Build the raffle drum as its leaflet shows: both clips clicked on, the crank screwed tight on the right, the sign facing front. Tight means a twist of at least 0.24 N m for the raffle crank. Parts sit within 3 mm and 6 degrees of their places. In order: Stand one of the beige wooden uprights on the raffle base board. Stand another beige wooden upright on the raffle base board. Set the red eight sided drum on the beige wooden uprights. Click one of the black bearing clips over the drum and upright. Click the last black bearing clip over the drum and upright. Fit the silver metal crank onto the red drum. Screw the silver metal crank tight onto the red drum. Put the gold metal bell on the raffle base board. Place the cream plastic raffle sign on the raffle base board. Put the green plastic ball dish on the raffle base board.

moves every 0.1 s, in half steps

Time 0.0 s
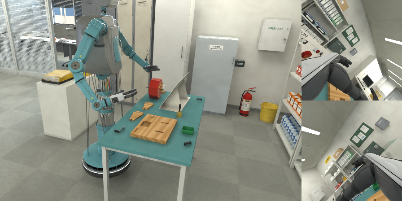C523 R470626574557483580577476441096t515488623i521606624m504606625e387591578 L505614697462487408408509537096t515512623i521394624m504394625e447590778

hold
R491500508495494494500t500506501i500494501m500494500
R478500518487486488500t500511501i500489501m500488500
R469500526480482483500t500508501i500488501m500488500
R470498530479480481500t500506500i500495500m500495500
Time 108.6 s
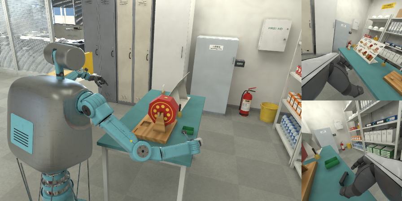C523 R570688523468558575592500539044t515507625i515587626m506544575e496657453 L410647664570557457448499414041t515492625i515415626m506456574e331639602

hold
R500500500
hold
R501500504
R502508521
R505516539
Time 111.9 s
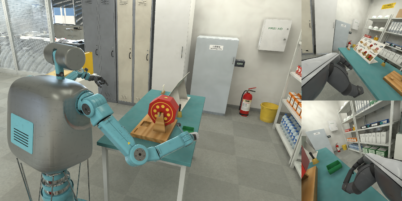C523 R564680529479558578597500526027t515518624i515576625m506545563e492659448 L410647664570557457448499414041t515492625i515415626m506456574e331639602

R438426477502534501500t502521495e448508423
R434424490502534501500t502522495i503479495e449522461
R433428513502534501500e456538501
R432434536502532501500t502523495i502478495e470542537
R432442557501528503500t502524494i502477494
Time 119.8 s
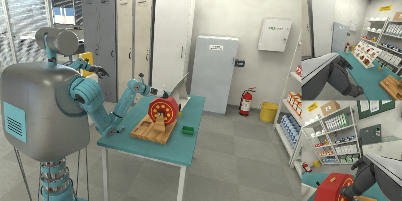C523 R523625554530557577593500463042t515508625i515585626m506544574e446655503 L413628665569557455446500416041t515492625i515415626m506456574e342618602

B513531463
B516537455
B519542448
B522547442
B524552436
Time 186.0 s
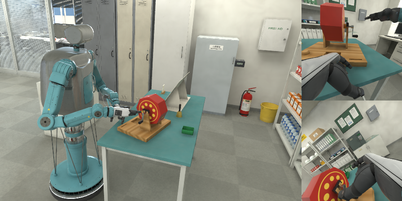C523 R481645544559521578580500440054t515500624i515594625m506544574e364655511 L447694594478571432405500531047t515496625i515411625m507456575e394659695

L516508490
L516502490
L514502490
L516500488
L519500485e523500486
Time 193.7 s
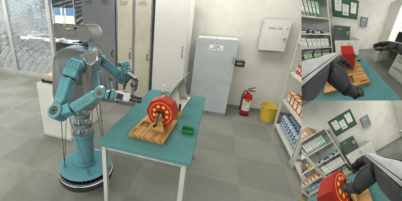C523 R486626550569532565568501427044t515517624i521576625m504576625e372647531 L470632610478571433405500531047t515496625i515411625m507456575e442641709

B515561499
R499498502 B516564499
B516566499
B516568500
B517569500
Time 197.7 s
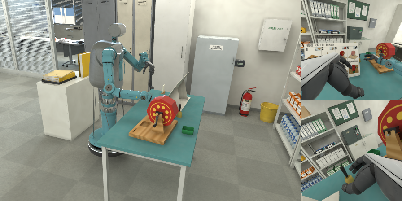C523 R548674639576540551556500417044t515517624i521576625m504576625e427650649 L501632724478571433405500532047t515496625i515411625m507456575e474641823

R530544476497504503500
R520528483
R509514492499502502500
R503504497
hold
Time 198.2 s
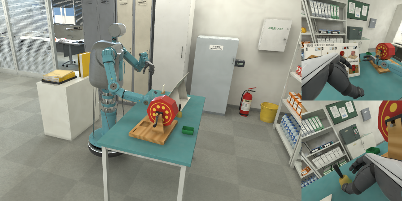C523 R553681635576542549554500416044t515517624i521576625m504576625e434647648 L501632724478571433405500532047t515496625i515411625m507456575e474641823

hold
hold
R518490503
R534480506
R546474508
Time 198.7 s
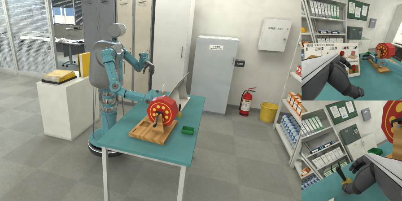C523 R558679636576542549554500416044t515517624i521576625m504576625e438647649 L501632724478571433405500532047t515496625i515411625m507456575e474641823

R548474508
R543482509
R535494509
R525504508500502500500
R515512507
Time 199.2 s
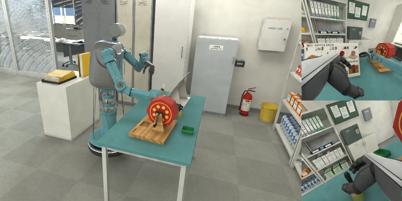C523 R567676639576542549554500416044t515517624i521576625m504576625e448644652 L501632724478571433405500532047t515496625i515411625m507456575e474641823

R507510504
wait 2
Rt500503500i500497500m500497500
Rt500505500i500495500m500495500
Rt500505500
Rt500505500i500495500m500495500
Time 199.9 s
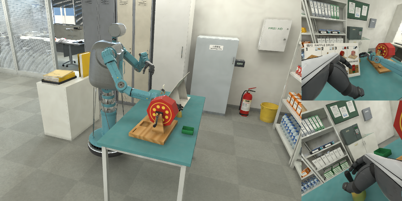C523 R568677639577542549553500415036t515521624i521572625m504572625e449644653 L501632724478571433405500532047t515496625i515411625m507456575e474641823

Rt500504500i500495500m500495500
Rt500504500i500495500m500495500
Rt500504500i500495500m500495500
Rt500505500i500495500m500495500
Rt500505500i500495500m500495500
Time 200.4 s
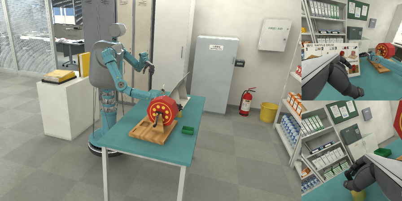C523 R568677639577542549553500415023t515527625i521565625m504565625e449644653 L501632724478571433405500532047t515496625i515411625m507456575e474641823

Rt500505500i500495500m500495500
Rt500505500i500495500m500495500
Rt500505500i500495500m500495500
Rt500505500i500495500m500496500
Rt500504499i500497499m500499500
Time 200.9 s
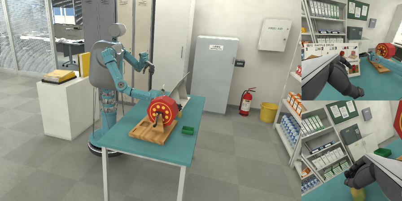C523 R568677639577542549553500415013t515531625i521559626m504559626e449644653 L501632724478571433405500532047t515496625i515411625m507456575e474641823

Rt500509497i500495498m500499499
Rt501513496i500493497m500498498
Rt501512496m500497498
Rt501513496i500491497m500495498
hold
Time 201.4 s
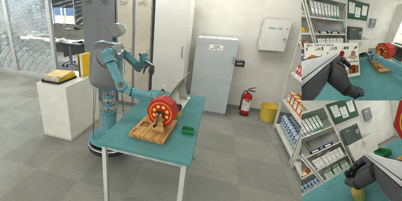C523 R568677639577542549553500415011t515533624i522559625m504559625e449644653 L501632724478571433405500532047t515496625i515411625m507456575e474641823

Ri499491497
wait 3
R500480500
R494460498500502500500
R473456492500508500500
R449464482500514500500
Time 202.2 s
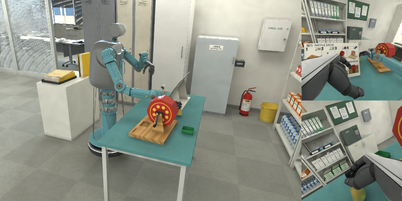C523 R566671638578542547552500414011t515533624i521559625m504559625e446647655 L501632724478571433405500532047t515496625i515411625m507456575e474641823

R425472471500522500500
R409478463501528498500
R401484461501532498500
R400484463500532500500e432538550
R402482464500532500500e437528548
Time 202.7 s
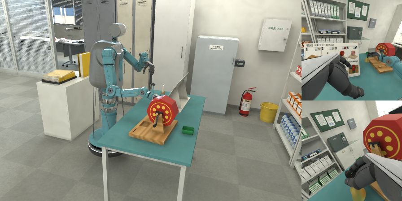C523 R542665628587542526529500404011t515533624i521559625m504559625e427659666 L501632724478571433405500532047t515496625i515411625m507456575e474641823

R402482464500530500500e445524550
R402484464500530500500e444516539
R406486465500530500500e442510526
R417492470500526500500e443502514
R434502477501522498500e446498504
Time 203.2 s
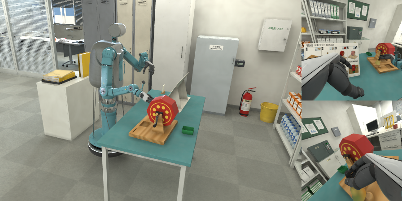C523 R517661618590543501501500400011t515533624i521559625m504559625e412663675 L501632724478571433405500532047t515496625i515411625m507456575e474641823

R462516486e461496496
R487524496500504500500e482498499
R498520499e495500503
Re499500502
hold
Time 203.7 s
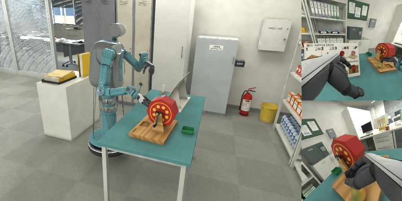C523 R512665615591542496496500400011t515533624i521559625m504559625e406663675 L501632724478571433405500532047t515496625i515411625m507456575e474641823

hold
R502502501
R502506501501500504500
R502510501
R500510500
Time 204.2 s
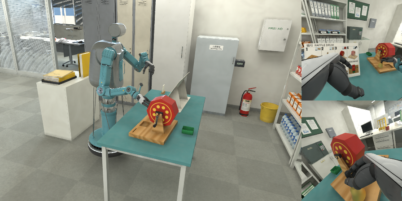C523 R512667615590544496496501400011t515533624i521559625m504559625e407663674 L501632724478571433405500532047t515496625i515411625m507456575e474641823

R500510500
R500510500
R500510500
R500512500
R500510500
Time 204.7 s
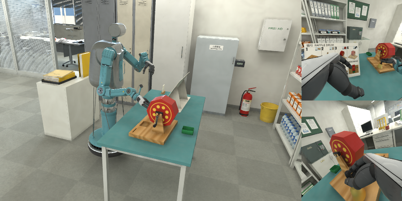C523 R512670615590544496496501400011t515533624i521559625m504559625e407663676 L501632724478571433405500532047t515496625i515411625m507456575e474641823

R500510500e494498492
R500508500e493496489
hold
R498502499t502512496
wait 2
R500500500
R500498500
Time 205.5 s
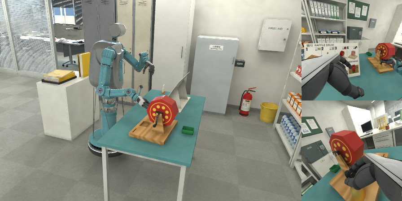C523 R512671615590544496496501400011t516533624i521559625m504559625e406662674 L501632724478571433405500532047t515496625i515411625m507456575e474641823

R500496500
R500496500501500503500
R500500500
R499502502502500501500
R499504502
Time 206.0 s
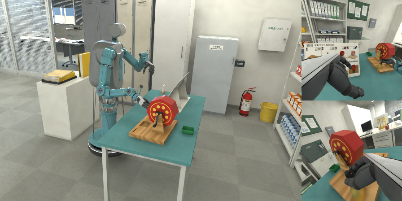C523 R512671616589545497496501400011t516533624i521558625m504559625e406662674 L501632724478571433405500532047t515496625i515411625m507456575e474641823

hold
hold
Rt501509498i500494498m500496499
Rt500503499i500498499m500499499
Rt500499500i500501500m500501500
Rt500499500i500502500m500502500
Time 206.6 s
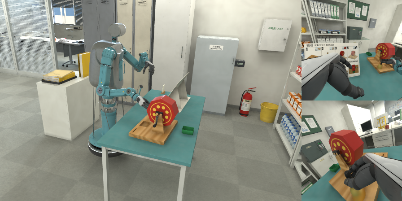C523 R512671616589545497496502400013t516531624i521559625m504559625e406662674 L501632724478571433405500532047t515496625i515411625m507456575e474641823

Rt500499500i500502500m500502500
Rt500498500i500503500m500503500
Rt500494500i500507500m500506500
Rt500489499i500512500m500511500
Rt500490500i500512500m500512500
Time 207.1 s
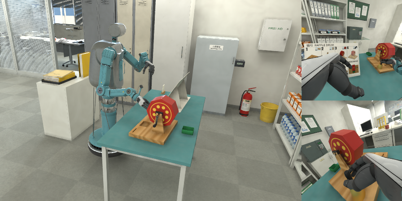C523 R512671616589545497496502400025t516526624i521566625m504566625e406662674 L501632724478571433405500532047t515496625i515411625m507456575e474641823

hold
hold
hold
R498498499
R485488500
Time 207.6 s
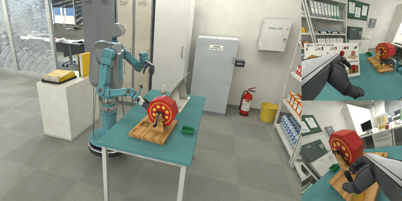C523 R512671616589545497496502400041t515519625i521574625m504575625e406662674 L501632724478571433405500532047t515496625i515411625m507456575e474641823

R470478501
R460470502
R458468502
R464474501
R475482501
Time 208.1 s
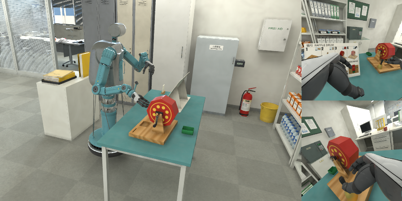C523 R502664616589545497496502400041t515519625i521574625m504575625e397660673 L501632724478571433405500532047t515496625i515411625m507456575e474641823

R487490500
Re494496494
hold
hold
R502478494497488501500t500504500i500497500m500498500 L509476505
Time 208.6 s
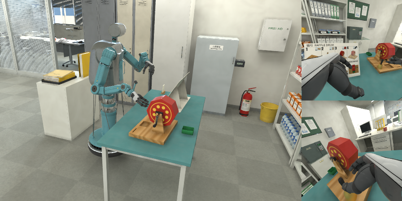C523 R501662616589545498496502400041t515519625i521574625m504575625e395659673 L501632725478571433405500532047t515496625i515411625m507456575e474641823

R505454491497476501500t500506500i500495500m500495500 L519450512
R510448509497468503500 L528426519
R516458536497466503500i500496500m500495500 L531412528
R525478568497466503500t500504499m500499500e484468455 L530410547500498500500
R530498591497468501500t500501500m500499500e496486480 L524418566500494500500
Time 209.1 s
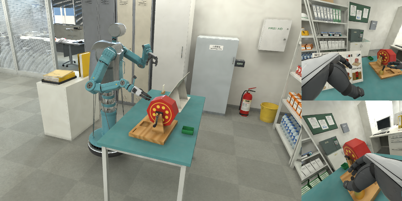C523 R505653626585548522525499403028t516526624i521568625m504569625e389649655 L508611733479571432405500530047t515496625i515411625m507456575e483630824

R531508602497470501500t500503500i500498500e506500495 L511440585500492500500
R531510604497472501500t499499500i499500500m500499500e513506500 L503460599498490499500
R531510604497472501500i500501500e520508498 L494480607498488499500
R531510604497472501500i500501500e524508497 L487494611500488500500
R531510604497472503500e530508497 L485500610500488500500
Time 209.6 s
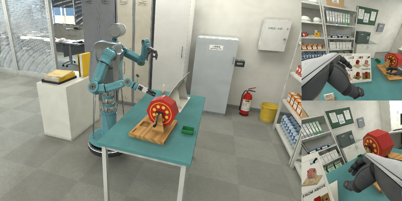C523 R513656655576550541549497413028t515525624i521569625m504568625e393651655 L508603760486570430402501520047t515496625i515411625m507456575e479627842

R531508604497472503500e536510499 L485502610500488500500
R530510606497474501500e541514504 L485502610500488500500
R530514606497474501500 L484502612500488500500
R531514604497474501500 L482502612499488502500
R529514603497476501500 L483502610497488501500
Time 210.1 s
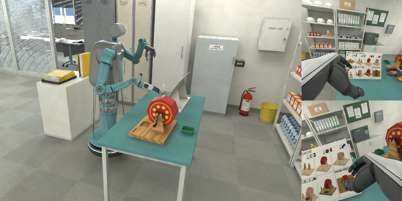C523 R521659683564552556568496427028t515525624i521569625m504568625e404655657 L504603790495569428400501509047t515496625i515411625m507456575e461628865

R526516604497476501500 L485502610498488499500
R526516606499478502500 L485502610500488500500e417512537
R526516606499478502500 L485502610500488500500e429518520
R526518606497480501500 L487502611500488500500e439522508
R524520604497480501500 L486504613499488502500e449520503
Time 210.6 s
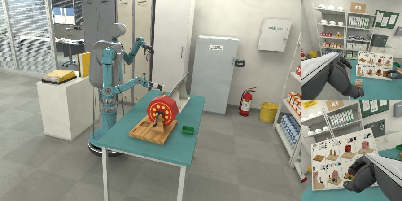C523 R528664712551554567581495442028t515525624i521569625m504568625e417661667 L500603819504568427400502497047t515496625i515411625m507456575e440632874

R522520605497480501500 L484504612499488502500e461518498
R522520605497482501500 L484502612500488500500
R522520605499484502500 L487502611500488500500
R521522607499482502500e550502547 L487504611499488502500e458490514
R521522607497482501500e561492527 L484504612499488502500e454482519
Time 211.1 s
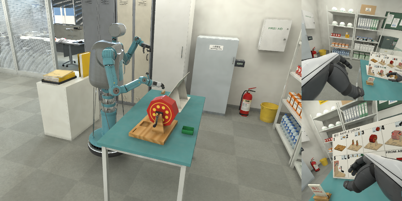C523 R533670741538556573590496456028t515525624i521569625m504568625e430663680 L497604849511567427401502486047t515496625i515411625m507456575e430634874

R520520598497484501500e567486514 L484502612500488500500e454476521
R517518587499486502500e556486522 L485502610500486500500e467478519
R513514565499490502500e537492524 L485502610500484500500e477480514
R508508540500494500500 L482502607500482500500e471478514
R503504518 L477502589498474499500e468488509
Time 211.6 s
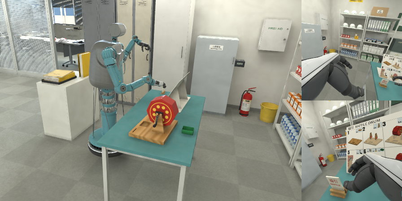C523 R537673759531557576594496465028t515525624i521569625m504568625e442660686 L492603878522566428404502472047t515496625i515411625m507456575e421629879

L471502566498466499500
R500500500 L471502541498462499500
L473500521497462501500
L474502504496462501500
L472502496496462499500
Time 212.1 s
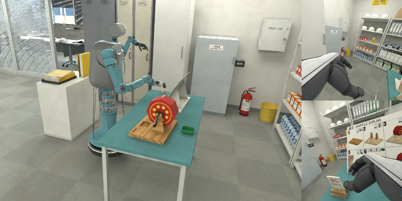C523 R537673759531557576594496465028t515525624i521569625m504568625e442660686 L486604885546564438419501441047t515496625i515411625m507456575e415634876

L474500490496462499500
L475500486496462499500e470522476
L479500485496468499500e460512481
L483500488498476499500e466508487
L492500493
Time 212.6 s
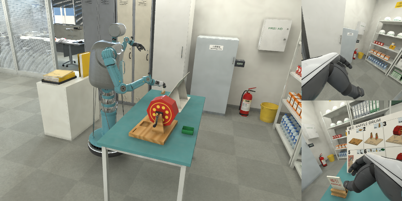C523 R537673759531557576594496465028t515525624i521569625m504568625e442660686 L481604883563562452439501421047t515496625i515411625m507456575e407639870

L499500497500496500500
hold
hold
R507500519
R513502538
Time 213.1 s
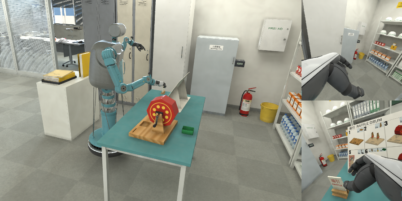C523 R538673762531557576594496465028t515525624i521569625m504568625e443660688 L481603883563562453440500420047t515496625i515411625m507456575e406639870

R516502549 L500502500
R518502551500502500500
R517504547
R514508542500502500500e519488533
R510514528e519488514
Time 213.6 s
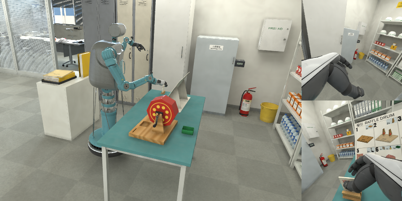C523 R542675774532557576593496464028t515525624i521569625m504568625e447658700 L481604883563562453440500420047t515496625i515411625m507456575e406640870

R506518514e513492504
R502522507e506498500
R501520503e507498498
R501512503e505498497
hold
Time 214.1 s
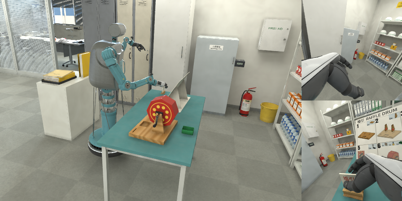C523 R543679776532557576593496464028t515525624i521569625m504568625e450657700 L481604883563562453440500420047t515496625i515411625m507456575e406640870

hold
Rt500502500i500497500m500498500
Rt500504500i500495500m500495500
Rt500504500
Rt500504500i500495500m500495500
Rt500504500i500495500m500495500
